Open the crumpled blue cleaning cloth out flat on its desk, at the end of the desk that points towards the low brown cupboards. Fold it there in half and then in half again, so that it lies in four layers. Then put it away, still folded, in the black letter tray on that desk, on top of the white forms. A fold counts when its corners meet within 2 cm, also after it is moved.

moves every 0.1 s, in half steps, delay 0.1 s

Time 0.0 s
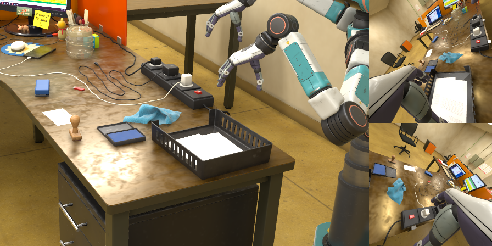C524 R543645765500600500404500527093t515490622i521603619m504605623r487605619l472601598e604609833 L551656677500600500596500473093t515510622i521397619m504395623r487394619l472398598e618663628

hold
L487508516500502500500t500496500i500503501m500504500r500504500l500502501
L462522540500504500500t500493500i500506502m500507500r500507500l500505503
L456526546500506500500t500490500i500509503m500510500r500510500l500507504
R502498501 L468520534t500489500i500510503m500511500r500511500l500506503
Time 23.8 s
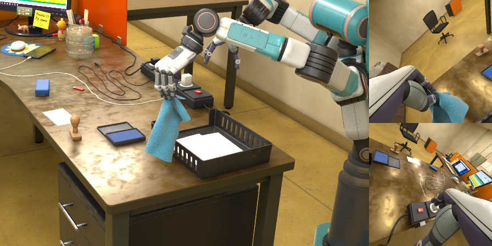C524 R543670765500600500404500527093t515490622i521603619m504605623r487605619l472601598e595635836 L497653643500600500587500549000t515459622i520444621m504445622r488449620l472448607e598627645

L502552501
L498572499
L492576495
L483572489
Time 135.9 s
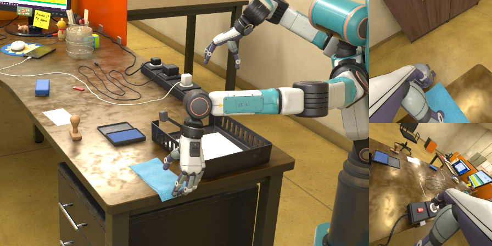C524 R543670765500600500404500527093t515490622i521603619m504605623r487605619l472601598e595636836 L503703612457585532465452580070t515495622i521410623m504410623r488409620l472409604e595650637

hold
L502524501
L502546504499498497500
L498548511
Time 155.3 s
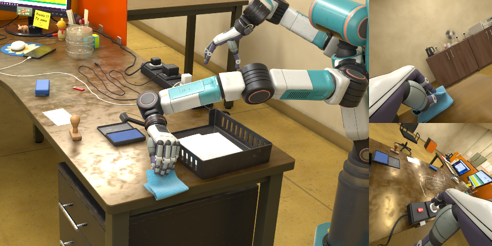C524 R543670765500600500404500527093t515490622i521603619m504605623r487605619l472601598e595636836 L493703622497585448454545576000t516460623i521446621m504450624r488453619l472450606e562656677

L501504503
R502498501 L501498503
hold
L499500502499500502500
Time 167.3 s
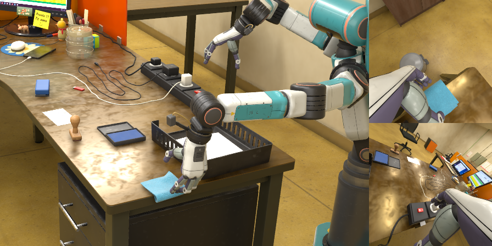C524 R543670765500600500404500527093t515490622i521603619m504605623r487605619l472601598e595636836 L503698606449568552472429565072t515496622i521409622m504409623r487408620l472409603e593652638

L499498502
R502500501
hold
L501516503
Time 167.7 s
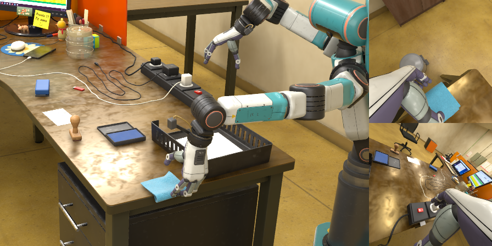C524 R543670765500600500404500527093t515490622i521603619m504605623r487605619l472601598e595636836 L503698606448568552472429565072t515496622i521409622m504409623r487408620l472409603e593652638

L498552506497500501500
L495568511
L491560521
L487536532
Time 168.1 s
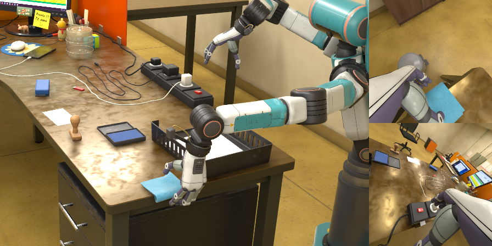C524 R543670765500600500404500527093t515490622i521603619m504605623r487605619l472601598e595636836 L502709608448569551472430566072t515496622i521409622m504409623r487408620l472409603e594656636

L481514537
L482492531
L492476516
L500468504
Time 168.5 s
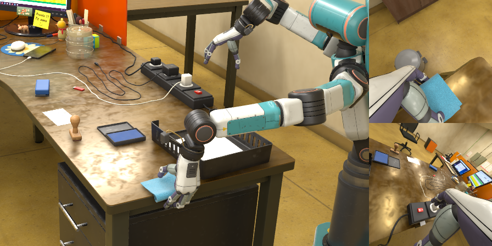C524 R543670765500600500404500527093t515490622i521603619m504605623r487605619l472601598e595636836 L498712614448569551472430566072t515496622i521409622m504409623r487408620l472409603e593656637

L503464499
L500466500
R499500502 L498472503
R501498503 L497480505
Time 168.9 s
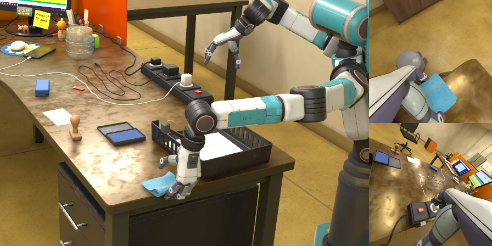C524 R544670765500600500404500527093t515490622i521603619m504605623r487605619l472601598e595636836 L499705614448569551472430566072t515496622i521409622m504409623r487408620l472409603e594653637

R502498501 L498490503
hold
hold
hold
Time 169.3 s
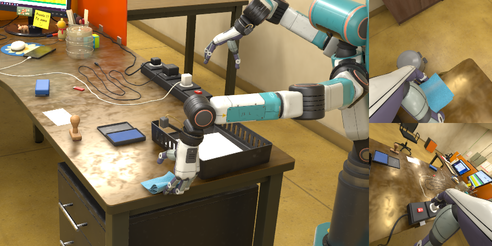C524 R543670765500600500404500527093t515490622i521603619m504605623r487605619l472601598e595636836 L498702615448569551472430566072t515496622i521409622m504409623r487408620l472409603e593652638

L504498498
Lt500499500i500502500m500502500l501501501
L502500497t500496500i500505501m500505500r500504500l501504501
L502500497
L503500495t500496500i500506500m500505500l500503501
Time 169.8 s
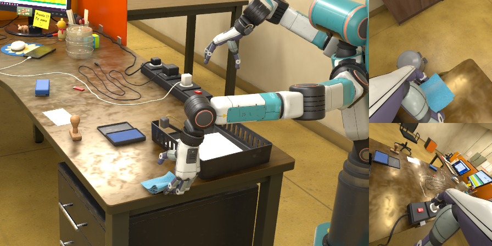C524 R543670765500600500404500527093t515490622i521603619m504605623r487605619l472601598e595636836 L498702615448569551472430566069t515495622i521411623m504411623r487409620l472410604e593652638

L503502495t500497500i500504500m500505500r500504500l500499500
L503504495t500497500m500505500r500504500l500499500
R503498499 L503502495t500497500i500504500m500505500r500504500l500501501
R500498500 L503504495t500497500i500504500m500505500r500504500l500503501
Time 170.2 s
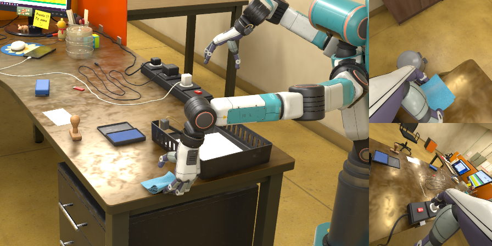C524 R544670765500600500404500527093t515490622i521603619m504605623r487605619l472601598e596636836 L498703614448569551472430566058t515490622i521417623m504418623r487415620l472411604e593653638

R498500499 L503504495t500497500i500504500m500505500r500504500l500504501
L504504493t500497500i500504500m500505500r500504500l500504501
L504504493t500497500i500504500m500505500r500505500l500504501
R500498500 L503504495t500497500i500504500m500505500r500505500l500501500
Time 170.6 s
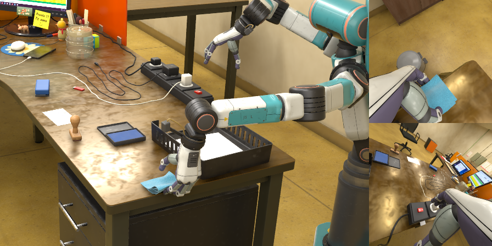C524 R543670765500600500404500527093t515490622i521603619m504605623r487605619l472601598e595636836 L499704612448569551472430566049t515487622i521422623m504424623r487419620l472416606e593654638

L502504497t500497500i500505500m500505500r500505500l500501500
L502504497t500496500i500505500m500505500r500506500l500501500
R502500501 Li500506500m500505500r500506500l500499500
L501502498t500496500i501506500m500505500r500506500l500499500
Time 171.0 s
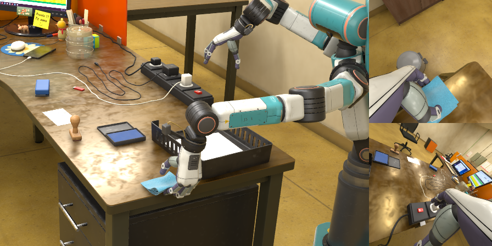C524 R543670765500600500404500527093t515490622i521603619m504605623r487605619l472601598e595636836 L499706611448569551472430566041t515484622i520427623m504429623r487425620l472418606e593654638

L502504497t500496500i501506500m500505500r500506500
L503504495t500495500i500506500m500505500r500506500l500501500
L503502495t500495500i500506500m500505500r500506500
L503502495t500495500i500506499m500505500r500506500
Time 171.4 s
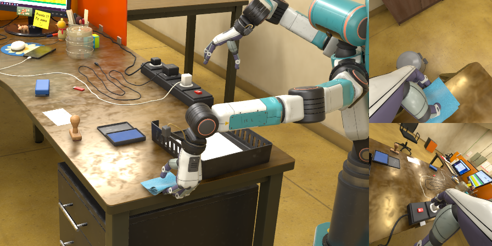C524 R543670765500600500404500527093t515490622i521603619m504605623r487605619l472601598e595636836 L500707610448569551472430566028t515478622i521435623m504436623r487434620l472417606e594654637

L503504495t500495500i500505499m500505500r500506500l500499500
L502506497t500495500i500504499m500505500r500506500l500500501
R502498501 L502504497t500495500i500501500m500505500r500506500l500499500
Lt500495500m500505500r500506500l500502501
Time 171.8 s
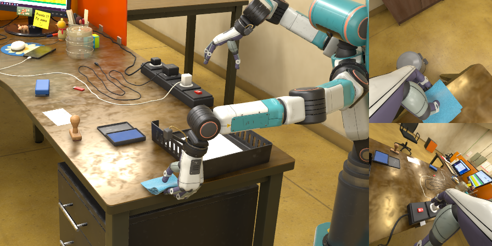C524 R543670765500600500404500527093t515490622i521603619m504605623r487605619l472601598e595636836 L500708609448569551472430566017t515473622i521440622m504441623r487440620l472417606e594655637

L500500500t500495500m500505500r500506500l500504501
Lt500495500i500502500m500505500r500506499
L501498498t500495500i500504499m500505500r500506499l501505501
L502498497t500495500i500505499m500505500r500505500l501505501
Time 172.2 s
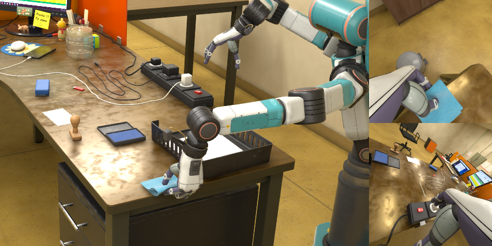C524 R543670765500600500404500527093t515490622i521603619m504605623r487605619l472601598e595636836 L500708609448569551472430566008t515467622i521441622m504447623r487447620l472421607e593655637

Lt500495500i500504499l501505501
Lt500495499i500503499l500505500
Lt500493499i500504499l500505500
Lt500493499l500504500
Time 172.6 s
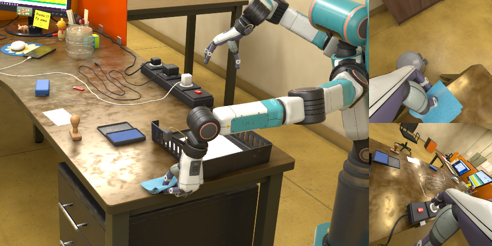C524 R543670765500600500404500527093t515490622i521603619m504605623r487605619l472601598e595636836 L500708609448569551472430566002t515465623i521445621m504450624r487452620l472427608e593655637

Lt500498499i500503499l500506500
R501498498 Lt500498499i500505499l500506500
L502500501l500505500
L500500500i500505498l500505500
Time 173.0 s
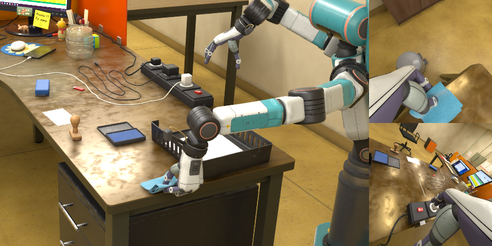C524 R544670765500600500404500527093t515490622i521603619m504605623r487605619l472601598e595636836 L500708609448569551472430566002t515465623i522447621m504450624r487452620l472434608e593655637

L501498498t501489497i499504499m500505498l500507500
Lt502482494i499507498m500507497l500509500
Lt503477491i498509497m501508496l500510499
Li499511496l501509498
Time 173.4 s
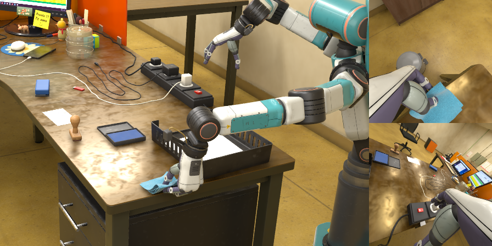C524 R543670765500600500404500527093t515490622i521603619m504605623r487605619l472601598e595636836 L500708609448569551472430566001t515464623i522446621m503450624r487452620l472441608e593655637

hold
hold
L501496503t502478491
L501492503
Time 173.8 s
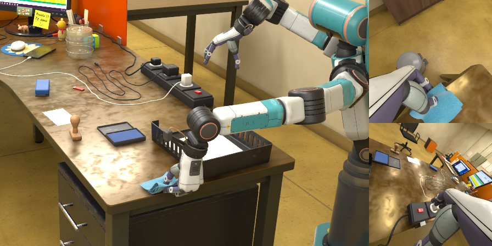C524 R543670765500600500404500527093t515490622i521603619m504605623r487605619l472601598e595636836 L500708609448569551472430566000t515464623i522448620m505450624r487452620l473450606e593655637

L496476509490502493500t502477491i498510496
L491458518478502486500
L488446526470502483500
L490446527469504485500e481466521
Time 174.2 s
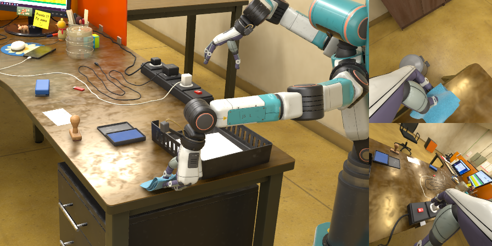C524 R543670765500600500404500527093t515490622i521603619m504605623r487605619l472601598e595636836 L499703611452575546469437571000t515463623i522447621m505450625r487452620l473450606e591652639

L491446525470506483500e480470527
L494446524470508483500
L494448524470510483500
L493450526473512483500
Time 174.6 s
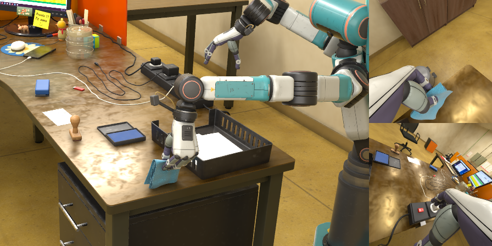C524 R544670765500600500404500527093t515490622i521603619m504605623r487605619l472601598e595636835 L498692615464589528466459585000t515463623i521446621m505449625r487452620l473450606e587644645

L495452526477514480500
L499454521481516478500
L501456517482518476500
L502458516482518476500
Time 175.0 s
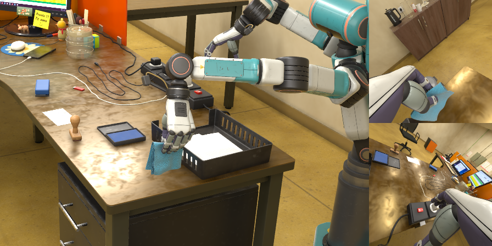C524 R543670765500600500404500527093t515490622i521603619m504605623r487605619l472601598e595636836 L498681621482598513473482595000t515463623i521446621m505449625r487452620l473450606e580637655

L504458517481518478500
L505460515483516479500
L503472509490510486500
L501490503496504495500
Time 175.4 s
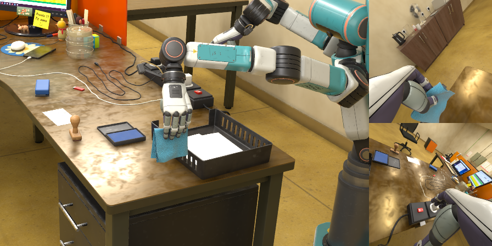C524 R543670765500600500404500527093t515490622i521603619m504605623r487605619l472601598e595636836 L499672624499600501484499599000t515463623i521446621m505449625r487452620l473450606e577634662

hold
hold
hold
hold
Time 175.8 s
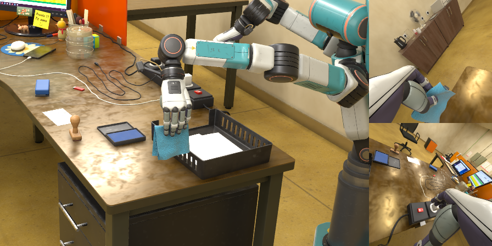C524 R543670765500600500404500527093t515490622i521603619m504605623r487605619l472601598e595636836 L499672624500600500484500599000t515463623i521446621m505449625r487452620l473450606e577634662

hold
hold
L501500498
hold
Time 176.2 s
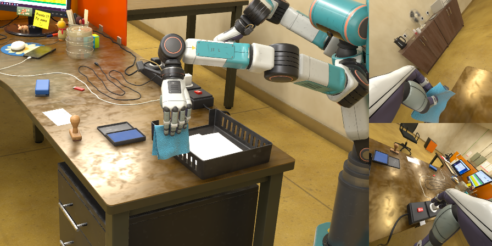C524 R544670765500600500404500527093t515490622i521603619m504605623r487605619l472601598e596636836 L499672624500600500485500599000t515463623i521446621m505449625r487452620l473450606e577634662

hold
hold
hold
hold
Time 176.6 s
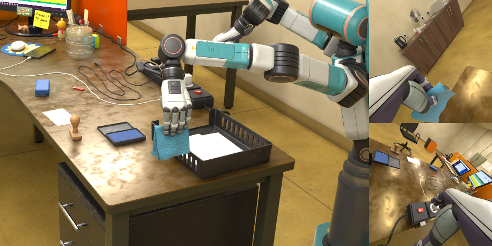C524 R543670765500600500404500527093t515490622i521603619m504605623r487605619l472601598e595636836 L499672624500600500484500599000t515463623i521446621m505449625r487452620l473450606e577634662

R503498502
hold
R502498501
hold
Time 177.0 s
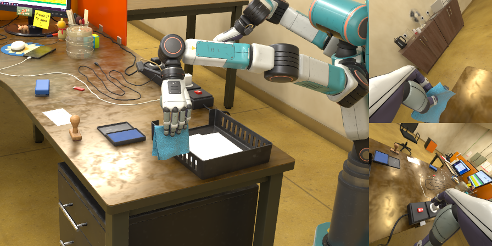C524 R543670765500600500404500527093t515490622i521603619m504605623r487605619l472601598e595636836 L499672624500600500484500599000t515463623i521446621m505449625r487452620l473450606e577634662

hold
hold
hold
hold
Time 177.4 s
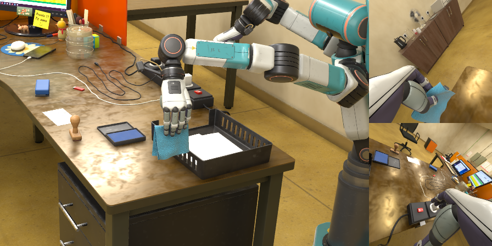C524 R543670765500600500404500527093t515490622i521603619m504605623r487605619l472601598e595636836 L499672624500600500484500599000t515463623i521446621m505449625r487452620l473450606e577634662

hold
hold
hold
R503498499 L503498499
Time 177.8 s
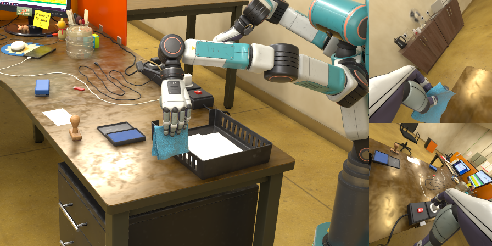C524 R543670765500600500404500527093t515490622i521603619m504605623r487605619l472601598e595636836 L499672624500600500484500599000t515463623i521446621m505449625r487452620l473450606e577634661

hold
hold
hold
hold
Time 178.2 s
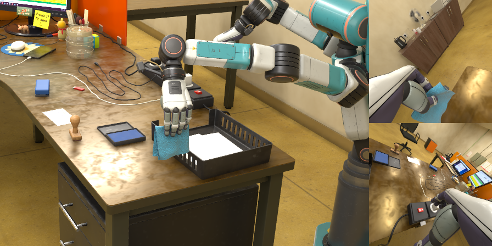C524 R544670765500600500404500527093t515490622i521603619m504605623r487605619l472601598e595636836 L499672623500600500484500599000t515463623i521446621m505449625r487452620l473450606e577634661

L499498502
hold
hold
hold
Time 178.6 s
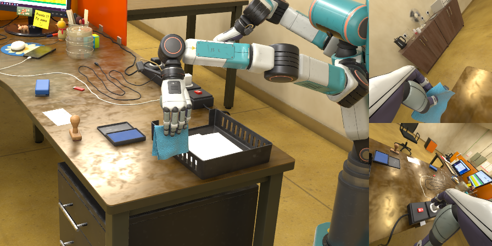C524 R543670765500600500404500527093t515490622i521603619m504605623r487605619l472601598e595636836 L499672624500600500484500599000t515463623i521446621m505449625r487452620l473450606e577634662

hold
hold
hold
L509494515496514500500
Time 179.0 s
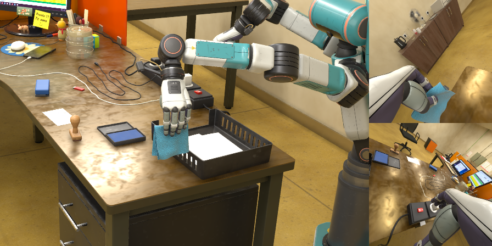C524 R543670765500600500404500527093t515490622i521603619m504605623r487605619l472601598e595636836 L499672624500600500484500599000t515463623i521446621m505449625r487452620l473450606e577634662

L516490534490528501500
R503498499 L521486542487534501500
L519488544487534501500
L519490544487534501500
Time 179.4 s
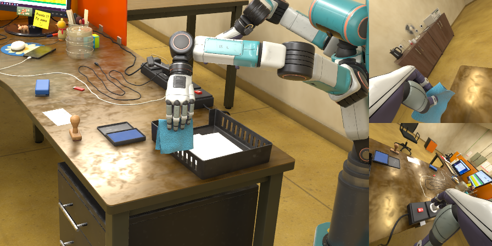C524 R543670765500600500404500527093t515490622i521603619m504605623r487605619l472601598e595636836 L502670631499600492505508600000t515463623i521446621m505449625r487452620l473450606e585629654

R500498500 L518490542488534500500
L517492540488532500500
R500498500 L519492541489532502500
L519494544489534502500
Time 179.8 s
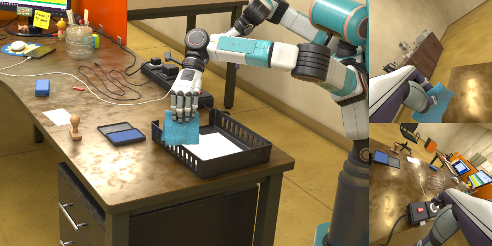C524 R543670765500600500404500527093t515490622i521603619m504605623r487605619l472601598e596636836 L505668640495599484529517594000t515463623i521446621m505449625r487452620l473450606e594628647

L518496542489534502500
L518500542488532504500
L519504544487532506500
L518504545488532507500
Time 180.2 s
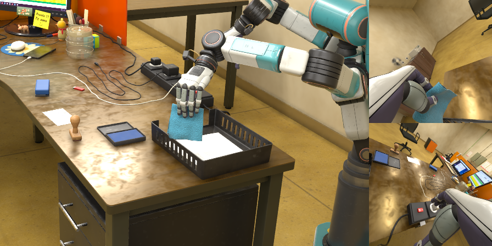C524 R543670765500600500404500527093t515490622i521603619m504605623r487605619l472601598e595636836 L510668650485596476553529580000t515463623i521446621m505449625r487452620l473450606e603631640

L517504544488532507500
L517504544488532507500
L518504542487532506500
L519506541487532506500
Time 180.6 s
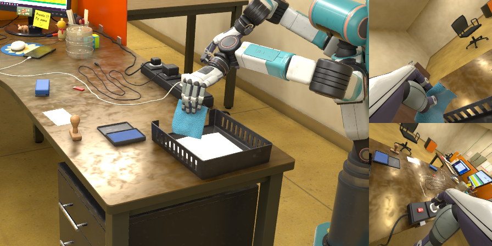C524 R543670765500600500404500527093t515490622i521603619m504605623r487605619l472601598e595636836 L513669658475593472567537564000t515463623i521446621m505449625r487452620l473450606e606634636

L517510540490534505500
L517522537488532507500
R501498498 L513538535486530510500
R499500502 L505564529485530512500
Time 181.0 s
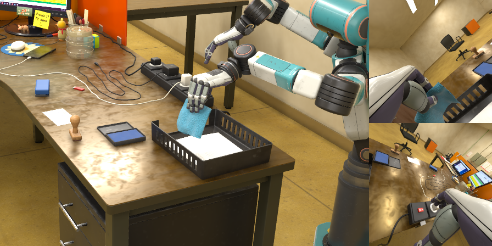C524 R544670765500600500404500527093t515490622i521603619m504605623r487605619l472601598e595636836 L516673666463588470578547542000t515462623i521446621m505449625r487452620l473450606e610643631

R499500502 L501576524487528513500
L499550516493516510500
L500516507
hold
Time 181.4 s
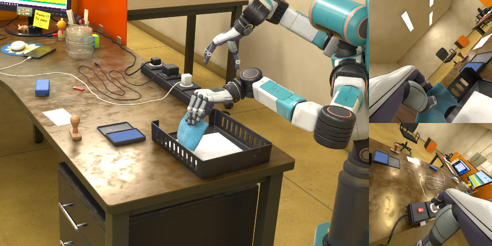C524 R543670765500600500404500527093t515490622i521603619m504605623r487605619l472601598e595636836 L516684671452582471579556525000t515462623i521446621m505449625r487452620l473450606e612665627

L502500497500500500500
hold
hold
hold
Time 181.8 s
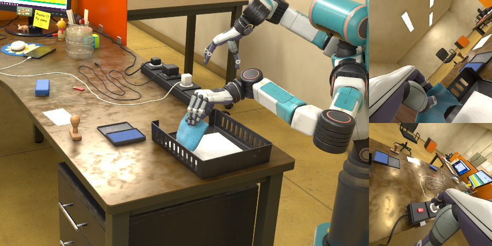C524 R543670765500600500404500527093t515490622i521603619m504605623r487605619l472601598e595636836 L516685671451582471579556525000t515462623i521446621m505449625r487452620l473450606e612669627

hold
hold
hold
hold
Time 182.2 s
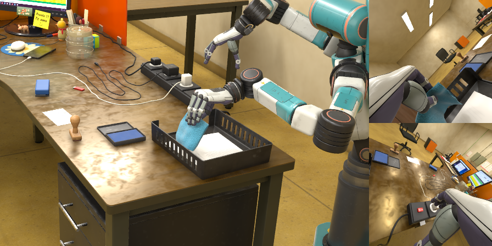C524 R544670765500600500404500527093t515490622i521603619m504605623r487605619l472601598e596636836 L516684671451582471579556525000t515462623i521446621m505449625r487452620l473450606e611668627

hold
hold
hold
L492502490506500487500
L483506486514500475500e496434502
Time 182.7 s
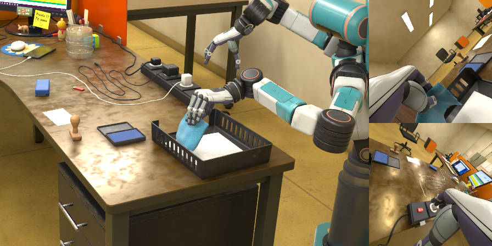C524 R543670765500600500404500527093t515490622i521603619m504605623r487605619l472601598e595636836 L516685671451582471579556525000t515462623i521446621m505449625r487452620l473450606e611668627

L485508490516500475500e497432505
R501498503 L494512498513500480500e496452507
L508518505508500488500e499490502
L521520511e502526497
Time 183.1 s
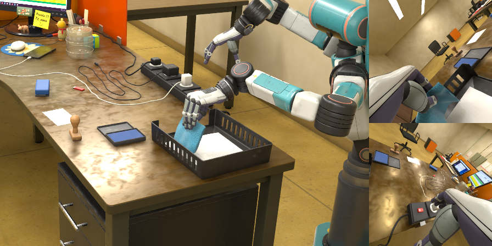C524 R543670765500600500404500527093t515490622i521603619m504605623r487605619l472601598e595636836 L514688669468592480588537530000t515462623i521446621m505449625r487452620l473450606e611656628

L526520515e503544495
L528520516499500502500
L529520518
L530518517499500502500
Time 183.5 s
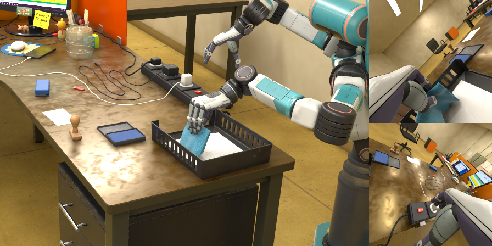C524 R543670765500600500404500527093t515490622i521603619m504605623r487605619l472601598e595636836 L518692672468593480588537530000t515462623i521446621m505449625r487452620l473450606e611665627

L528518516e506538499
L528518516e506522499
R502500501 L527518517e506520499
L524524518501500498500e501518503
